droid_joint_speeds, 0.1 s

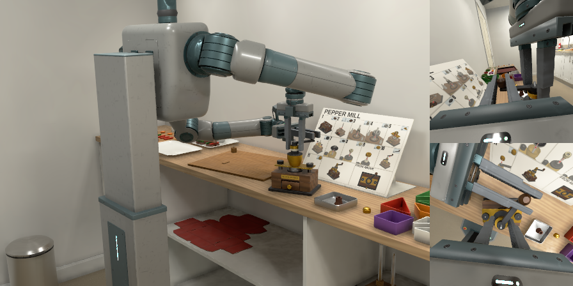R joints 72 33 -84 116 74 -93 66, 513 -116 167, 0 0 -100, 27 -96 0, 41. L joints 35 16 -49 81 121 -49 96, 592 -143 203, -2 -100 0, -100 2 0, 22. Torso joints 879. Base. Camera -842 -1400 607, 59 78 -22, 79 -61 -3

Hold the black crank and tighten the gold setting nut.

[0.00, 0.00, 0.00, 0.00, 0.00, 0.00, -0.01, 0.86, 0.00, 0.00, 0.00, 0.00, 0.00, 0.00, 0.00, 0.93, 0.000, 0.000, 0.000, 0.00]
